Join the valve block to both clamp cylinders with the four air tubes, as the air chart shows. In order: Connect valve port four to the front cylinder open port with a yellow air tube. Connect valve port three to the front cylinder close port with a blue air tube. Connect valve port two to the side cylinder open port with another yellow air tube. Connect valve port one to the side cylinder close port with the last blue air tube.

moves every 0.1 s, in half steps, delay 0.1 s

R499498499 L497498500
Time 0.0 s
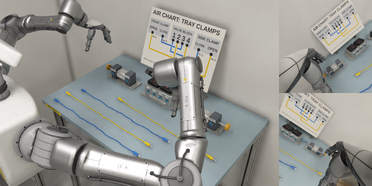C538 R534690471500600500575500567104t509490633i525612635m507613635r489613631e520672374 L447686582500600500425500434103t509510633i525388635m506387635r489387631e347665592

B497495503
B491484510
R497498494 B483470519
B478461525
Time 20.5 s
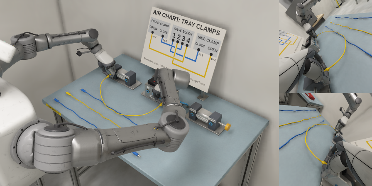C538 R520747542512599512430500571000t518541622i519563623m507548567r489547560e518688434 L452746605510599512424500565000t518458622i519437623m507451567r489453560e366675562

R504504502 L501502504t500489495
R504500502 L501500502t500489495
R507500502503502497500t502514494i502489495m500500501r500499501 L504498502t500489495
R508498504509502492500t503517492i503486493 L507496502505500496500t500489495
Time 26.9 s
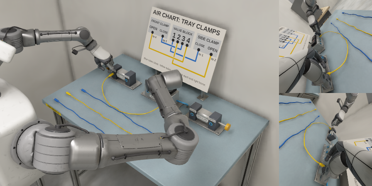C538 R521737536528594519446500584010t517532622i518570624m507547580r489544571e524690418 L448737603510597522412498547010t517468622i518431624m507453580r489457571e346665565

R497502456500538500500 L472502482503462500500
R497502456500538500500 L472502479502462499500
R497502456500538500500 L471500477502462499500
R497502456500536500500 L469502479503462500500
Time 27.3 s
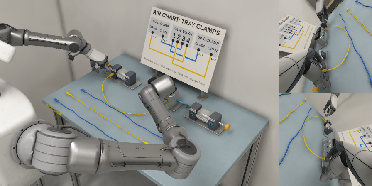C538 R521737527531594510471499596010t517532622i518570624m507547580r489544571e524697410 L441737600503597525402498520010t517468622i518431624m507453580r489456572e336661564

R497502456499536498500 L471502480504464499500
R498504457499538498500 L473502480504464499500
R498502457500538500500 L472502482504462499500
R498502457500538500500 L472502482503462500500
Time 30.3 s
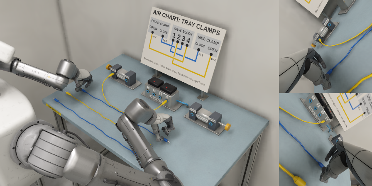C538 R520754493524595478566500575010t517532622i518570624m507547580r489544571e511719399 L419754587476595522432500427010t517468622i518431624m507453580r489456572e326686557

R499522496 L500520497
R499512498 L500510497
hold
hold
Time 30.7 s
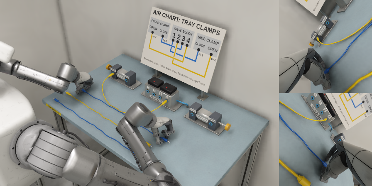C538 R520757493525595479567499575010t517532622i518569623m507547580r489544571e511720398 L419757587477595523432501427010t517468622i518431623m507453580r489456572e326687557

R499504498498500501500t500502500i500499500 Lt500498500i500501500
Rt501505500i501496500 Lt501495500i500504500
hold
Rt501505500 Lt501495500
Rt501504500i500496501 Lt501496500i501504501
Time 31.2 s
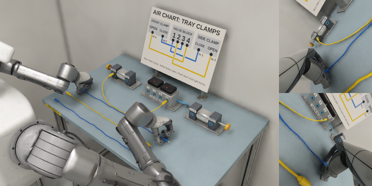C538 R520757493524595479567500575004t517536622i519567623m507547580r489544571e511720399 L419757587477595523432501427004t517464622i518434623m507453580r489456572e327687557

Rt501504500 Lt501496500
R500504497t501504500i500496501 Lt501496500i501504501
Rt500499500i500501500 Lt500501500i500502500
Rt501508497i502492497m500500499r500500499 Lt501492497i501508496m500500499r500500498
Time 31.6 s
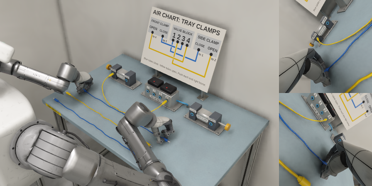C538 R520756493524595479567500575000t518540622i519564623m507547580r489544571e511720399 L419756587477595523432501427000t518460622i519436624m507453580r489456572e327687557

Rt502518492i504483491m500500496r500500497 Lt502482492i503517491m500500497r500500497
Rt503524488i505477487 Lt503475488i505522487m500500496r500500497
Rt503523489i502479488m500500497r500500497 Lt503476489r500500497
Rt503523489i500479488m500500497r500500497 Lt503476489m500500497r500500497
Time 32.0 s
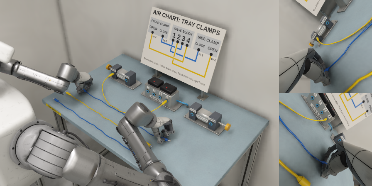C538 R519757493524595479567500575000t518542621i521562622m507547576r489544568e511720399 L419757587477595522432500427000t518459622i519438622m507453576r489456568e326687557

Rt503524489m500500497r500500497 Lt503476489m500500497r500500497
Rt503524489m500500497r500501497 Lt503476488m500500497r500499497
R500500497t503524488m500500497r500501497 L499502498t503476488m500500497r500499497
R500490497t503524488m500500497r500501497 L499490498t503476488m500500497r500499497e504488505
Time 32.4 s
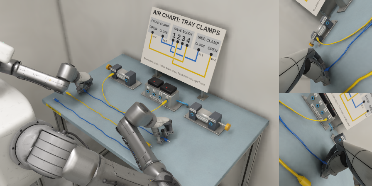C538 R519757493524595479566500575000t518541622i519562622m507548572r489544564e511720399 L419757587477595522432500427000t518459622i519437622m507453573r489456564e327687557

R500476497t503524488m500500497r500501497 L499474498t503476488m500500497r500499497
R499452498t503522489i504481489m500500497 L500450497t502478490i504520489m500500497
R496436501500498500500t502516493i503486493m500501497r500501498 L502436493498504501500t501484493i503515493m500499497r500499498
R493438514494486502500t501511496i502491496r500501498 L515438493497516505500t501489496i502510496r500499498
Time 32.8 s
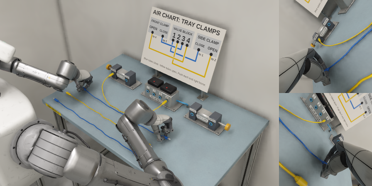C538 R519750493524595478566500575000t518541622i519562623m507548568r489546561e512718400 L419750587476595522432500427000t518459622i519438623m507453569r489455561e326682558

R490454526488472507500t501510496m500501499 L528454493492528509500t501489495i502510495m500499499r500499499
R488474536485466507500t502512495i501490495r500501500 L535472492490536510500t501490495i501509495
R488486536485464507500t501512495e518464534 L536484491490538510500t501487494i501512494
R487492537486464509500t501511495i501491496 L535490489492538512500t501485493i502514493
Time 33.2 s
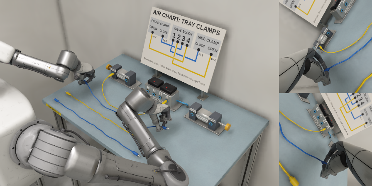C538 R517742499525594475550509586000t518541622i520563623m507549567r489547560e516710407 L425742585475594522418492443000t518459622i520438623m507452567r489453560e329675561

R487494534486464509500t502513494i502489494 L535494489490536510500t502482491i503516491
R485496536488464510500t502516493i502486493m500500501 L537496488490536510500t502479490i504518489
R485496536489464509500t502518491i502484491 L537496488491538508500t502478489i502520488
R487496537491464508500t503520490i503482490 L535496489491538505500t502477489i502521487e536480509
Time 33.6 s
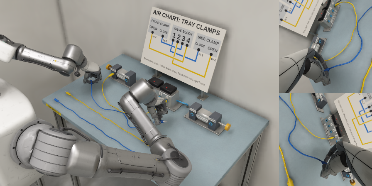C538 R514741507526592472525522594000t518541622i519563623m507549567r489547560e518705414 L432741584473593524407481468000t518459622i520438623m507452567r489453560e336672563

R487496537492464509500t503523488i504480488 L535496489491538505500t503476488
R485496536495462509500t503524487i504479487 L535496489491538502500t502476488
R485498536498462510500t503524487 L535496489492538499500t503476488
R485496536499462508500t503523488 L534496488492538496500t503477488
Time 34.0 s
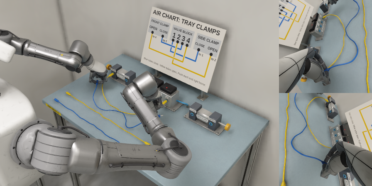C538 R511741516529592475493528596000t518542622i521563623m507549568r489547560e518700421 L441741582478594525403477501000t518459622i520438623m507452567r489453560e342668564

R487496534502462509500t503523488i503478487 L534494490492538496500t503477488
R487496534505462509500t503523488 L534496490492538494500t503477488
R487496534506462511500t503523488 L534496488491538489500t503477488
R487496534509462511500t503524487i504479487 L532496489491538489500t503477488
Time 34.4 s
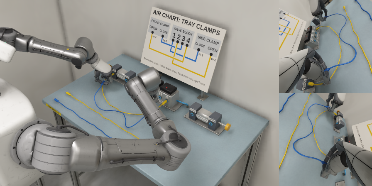C538 R509741524529594483468526591000t518542622i519562623m507549568r489547560e518697425 L448741580488596524405481526000t518459622i520438623m507452567r489453560e347667564

R488496533509464511500t503524487 L532496492491536489500t503477488
R490498535510464510500t503524487 L533496493490536488500t503477488
R492500538510464510500t503524487 L536498496491536486500t503477488
R500504541509466511500t503524487 L541504505493534488500t503477488
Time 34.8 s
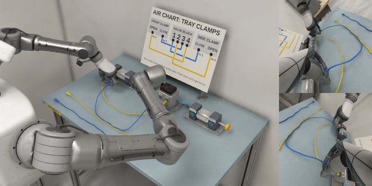C538 R506741532525597496443518580000t518542622i519562623m507549568r489547560e517695430 L456741579502598519415492551000t518459622i520438623m507452567r489453560e353669564

R510506546508470509500t503524487 L544508513492530491500t503477488
R519510544507480505500t503524487 L542512520495522494500t503477488
R523514538504490502500t503524487 L538514523497512497500t503477488
R524514529501496502500t504524487 L530514524t503477488
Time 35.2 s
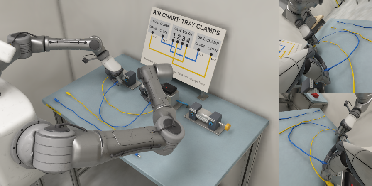C538 R509744544520598505428511568000t518542622i519562623m507549568r489547560e513692439 L466744583511599512426500568000t518459622i520438623m507452567r489453560e365675562

R521510522t504524487 L525510521502502499500t503477488
R513504510502500499500t504524487 L512504511t502479489i503519488
Rt503522489i503481489 Lt502481491i503517490
Rt502516493i502486493m500500499r500500499 L499496498t502483492i502515492
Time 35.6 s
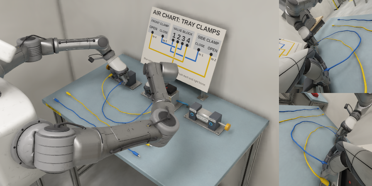C538 R512746547519598505427511568000t518542622i520562623m507549568r489547560e510691443 L470746587512599512427500568000t518459622i520438623m507452567r489453560e371677561

Rt502511496i501491496 Lt501489495i501510495m500499499
R500498497t502510496 Lt501490496i502509496m500499500
Lt501490496
Rr500500501 Lt501489495
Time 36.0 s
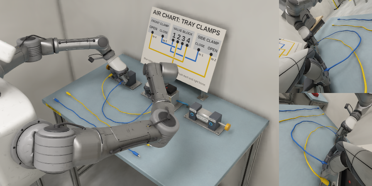C538 R512745547519598505427511568000t518542622i519563623m507549567r489547559e510691443 L470746587512598513427500568000t518459622i519438623m507451567r489453560e371677561

hold
L499498496500498500500
R500500500503508500500 L502500499498490501500e512496498
R503504503503516500500 L503502503497484503500
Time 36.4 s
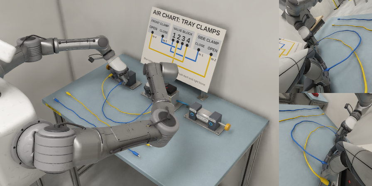C538 R512745547519598505428511568000t518542622i520563623m507549567r489547560e510692442 L470746587512599513426500567000t518459622i520438623m507451567r489453560e371676561

R504506502 L504502505498488501500
R503504503500504500500 L503504503
R504504502 L501504504
R504504502 L503502503
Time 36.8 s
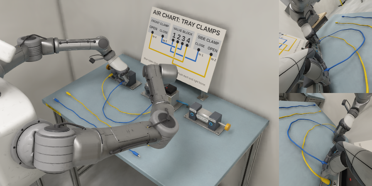C538 R513747549519598505433510573000t518542622i520563623m507549567r489547560e510692443 L471747589510599512422500562000t518459622i520438623m507451567r489453560e372676561

R504502502t502512494i501490495m500500501 L504500502
R505502503502502499500t503514493i502488494 L504500502
R508500504509502492500t503517492i502485492 L505498503505500496500
R509496505513500487500t503519490i503483490r500500501 L507496502508500494500t502487494i502511494
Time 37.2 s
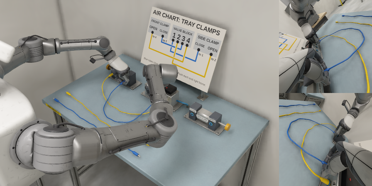C538 R513747549521598507433510573000t518541622i519563623m507549568r489547559e510693442 L471747589510599512422500562000t518459622i520438623m507451567r489453560e373677560

R508496504510500490500t504522489i504481489 Lt502484493i502513493
Rt504524487i504479487 L504496502t502482492i502516492
R500498500t504524487 Lt503479490i503518490
Rt504524487 Lt503477489i504520488
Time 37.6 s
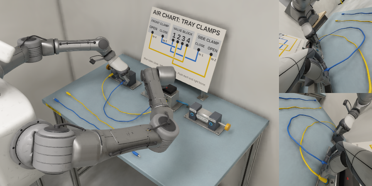C538 R515747550527596512433509574000t518541622i520562623m507549568r489547560e510695440 L472747590512598515422500562000t518459622i519438623m507451567r489453560e372677561

Rt504524487 Lt503476488i504521487
Lt503476488i505521487
Lt503476488
Lt503476488
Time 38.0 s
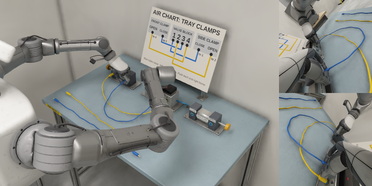C538 R515747550527596512433509574000t518541622i520562623m507549568r489547560e511695440 L472747590513598515422500562000t518459622i519438623m507451567r489453560e372677561

Lt503476488
Lt503476487
Lt503476487
R503498500502500499500 L502496499502500499500t503476487
R504496502505502493500 L504494502503500497500t503476487
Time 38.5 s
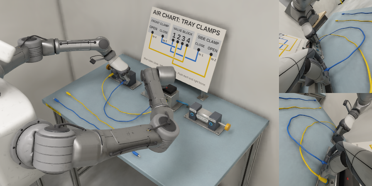C538 R515747550527596513433509574000t518541622i520562623m507549568r489547560e511695440 L472747590513598515422500562000t518459622i519438623m507451567r489453560e372677561

R505496503508502491500 L507494505505500496500t503476487
R508496506506500492500 L508494506t503476488
R508494509 L509494508t503476488
R509494511503500497500 L512494511t503476488
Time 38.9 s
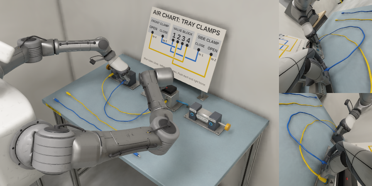C538 R515747551531594516434510575000t518541622i520562623m507549568r489547560e511696439 L472747590514598517422500562000t518459622i519438623m507451567r489453560e373678560

R512496511 L513494513502500499500t503476487
R513496513 L513494513t503476487
R512496511 L510496510t503476487
Rt502524488i503479487 Lt503476488i505522487
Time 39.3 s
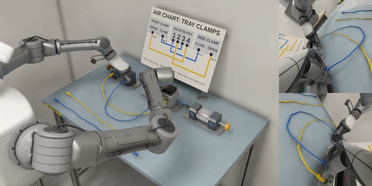C538 R516747552532593516434509575000t518541622i520562623m507549568r489547560e510695440 L473747591514598517422500563000t518459622i519438623m507451567r489453560e375678560

Rt502524488 Lt503476488
Rt502524488 Lt503476488
Rt503524488 Lt503476488
R508496506t503524488 L506496508t503476488
R504496502t503524488 L503496503t503476488
R500496497t503524488 L499496498t503476488
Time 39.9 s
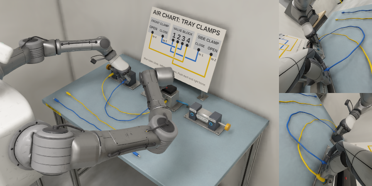C538 R516747552532593516434509575000t518541622i520562623m507549568r489547560e510696440 L473747591514597517422500563000t518459622i519438623m507451567r489453560e374678560

R499496496t503524488 L497496497t503476488
R498496494t503524488 L496494495t503476488
Rt503524488 Lt503476488
Rt502522489i503480488 Lt502478489i504520487
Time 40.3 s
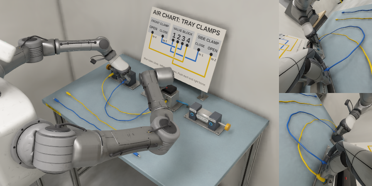C538 R516747551532593517434509575000t518541622i520562623m507549568r489547560e511696439 L473747591514597517422500563000t518459622i519438623m507451567r489453560e372678561

Rt501517492i502484491m500500499 Lt501483492i503516491
Rt501517493 Lt501489495i502511494m500500499r500499499
Rt501510497i502491496 Lt501494497i501506497
Rt500501500i501499500m500500501 Lt500499500i500501500m500500501r500501500
Rt500499500i501500500 Lt500501500i501500500m500500501r500501501
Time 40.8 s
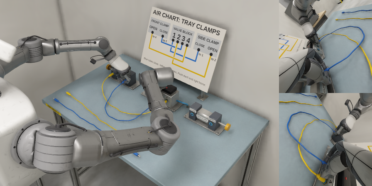C538 R516747551532593517434509575000t518541622i520563623m507549567r489547560e511696438 L473747591514597517422500562000t518459622i519437623m507451566r489453559e372677561

Ri500501499 Li500499500
Rt500499499i500501499 Lt500501500
Rt500499499 Lt500501500i500499500
Rt499495500i499504500 Lt499504500i499496500
Rt499493500i498506500m500499505r500498505 Lt499507500i499493500m500501505r500502505
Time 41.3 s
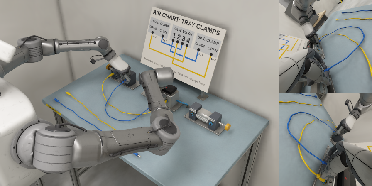C538 R516747551532593517434509575002t518539622i520565623m507549568r489547560e511696438 L473747591514597517422500562002t518461622i519435624m507451568r489454560e372677561

Rm500499506r500497507 Li499495500m500502508
Ri499501501m500500506r500497507 Li499499500m500502508r500501506
R497490497m500500506r500499506 L498490494m499500506r500501506
R495476494m500499505r500499504 L495476491i500501500m499500505r500501506
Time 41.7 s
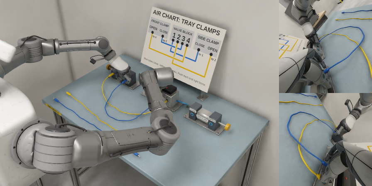C538 R516746551532593517434509575010t517532622i518570624m507548576r489543569e511696438 L473746591514597517422500562009t517467622i518430624m507453577r489456567e372677561

R490462485500504500500m500500502r500500503e514484491 L485460489500496500500m500500502
R486452473500510500500m500500502 L469450487501488502500m500500502e457466514
R485458460501516502500m500500502 L453456484503480500500e439460517
R484476449503526500500 L443476485503470500500e426470511
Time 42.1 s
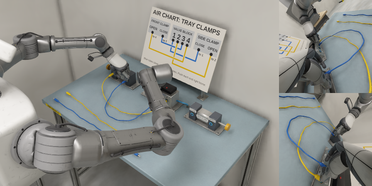C538 R513738546533593515439509579010t517532622i518569624m507547579r489543571e515694433 L467738589512597520417499556010t517468622i518430624m507453580r489457571e361670564

R484492443503532500500 L439494488503464500500e424480506
R485500445501534502500 L437502490503464500500
R488504445501536502500 L437504490502464499500
R488504445501536502500 L437502490502462499500
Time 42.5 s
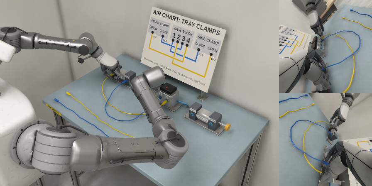C538 R511737536535593509457507590010t517532622i518569624m507547580r489543571e517702423 L455737587507597524406498535010t517468622i518430624m507453580r489457571e344666564

R487502443503534500500 L437502490503462500500
R487502443503534500500 L439502488503462500500
R487502443501536502500 L439502488503462500500
R488502445501536502500 L438502491503462500500
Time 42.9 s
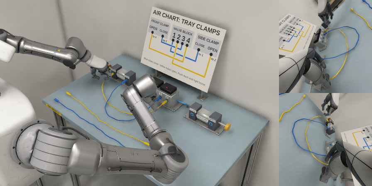C538 R508738524536593502482504598010t517532622i518569624m507547580r489543571e515709415 L442738585501596527400498508010t517468622i518430624m507453580r489457571e330668562

R488502445502536499500 L440502493503462500500
R488504442500536500500 L438504491503462500500
R487504443500534500500 L438502491503462500500
R488502445500534500500 L437502493504462502500
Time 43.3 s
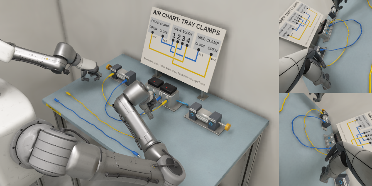C538 R506738512534594495508502600010t517532622i518569624m507547580r489543571e511716409 L428738584493596528402499480010t517468622i518430624m507453580r489457571e319671558

R488502445500536500500 L438502491503464503500
R490504444501536502500 L438502491503464503500
R488504442501536502500 L438502491504462502500
R487504443500536500500 L438502491504462502500
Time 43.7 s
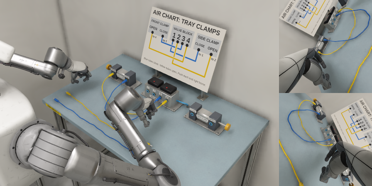C538 R503739501531594488533501594010t517532622i518569624m507547580r489543571e507722405 L415739583486595527411499454010t517468622i518430624m507453580r489457571e311672555

R488510445500534500500 L440508493503462503500
R489522449500532500500 L441518494503464503500
R491532458500526500500 L452530495501472502500e491514492
R495538475499514498500 L472538495501484502500e499520496
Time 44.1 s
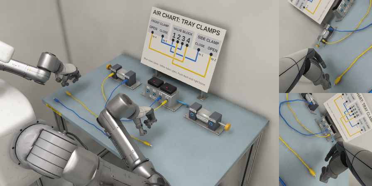C538 R500742490527595483555499584010t517532622i518569624m507547580r489543571e502729401 L402742581479595524426500433010t517468622i518430624m507453580r489457571e306674552

R498532488 L489532496501492502500
R500518497497502500500 L497518497
hold
R500498497500500500500
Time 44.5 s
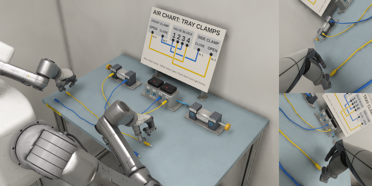C538 R500747488527595481559500581010t517532622i518569624m507547580r489543571e500731399 L399747581477595523430500429010t517468622i518430624m507453580r489457571e307677552

hold
hold
R500514497e502498496 L500512497
R500528497e498500488 L500526497
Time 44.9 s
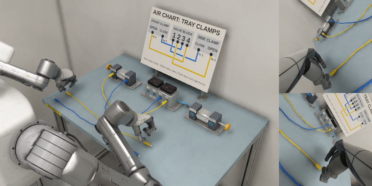C538 R500747488527595481559500581010t517532622i518569624m507547580r489543571e500730399 L399748581477595523430500429010t517468622i518430624m507453580r489457571e307677552

R500536497e494506487 L502534496
R497534497 L500532497
R499530496 L499528496500502500500
R500522497 L500520497
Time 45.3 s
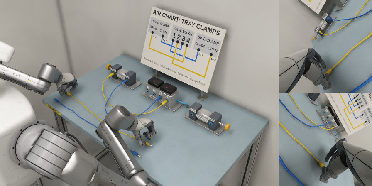C538 R500755487527594481559500581010t517532622i518569624m507547580r489543571e499732396 L399755581477595522430500429010t517468622i518430624m507453580r489457571e307682551

R500512497 L500512497
hold
hold
R499504498498498501500t500503500i500497500
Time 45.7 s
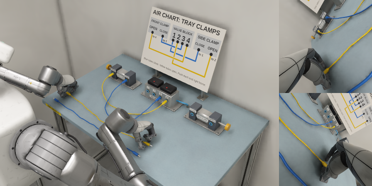C538 R500757487527595482559499581010t517532622i518569623m507547580r489543571e498732396 L400757581477595523429500429009t517468622i518431623m507453580r489457571e308683551

Rt501504500i501496500 Li500500501
hold
R499504496t501504501i501496501
Rt501504501i500496501
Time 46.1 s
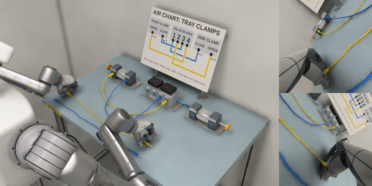C538 R500757488527595482558499581004t517537622i519566623m507547580r489543571e499732396 L400757581477595523429500429009t517468622i518431623m507453580r489457571e308683551

Rt501504500
Rt501505500i500496501
Rt501505498i501496498 Li500500502
Rt501514494i502487493m500500497r500501497
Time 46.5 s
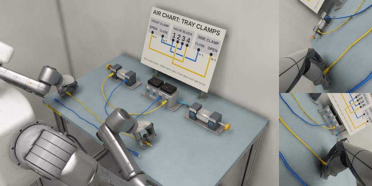C538 R500756488527595482558499581000t518540623i519563624m507547580r489543571e499732396 L400757581477595523429500429009t517468622i518431623m507453580r489457571e308683551

Rt502522489i504479487r500500497
Rt503524488i505478486m500500496r500500497
Rt503524489i505478487m500500497r500500497 Li500499501
Rt502524489m500500497r500500497
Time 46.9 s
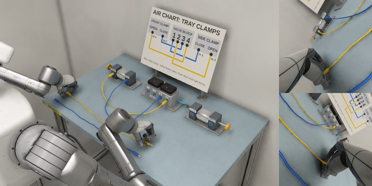C538 R500757487527595481558500581000t518541622i519562622m507547575r489544567e499732396 L400756581477595523429500429009t517468622i518431624m507453580r489457571e308683551

Rt503524488m500500497r500500497
Rt503524488m500500497r500501497
Rt503524488m500500497r500501497 Lt500502500i499496501
Rt503524488m500500497r500501497
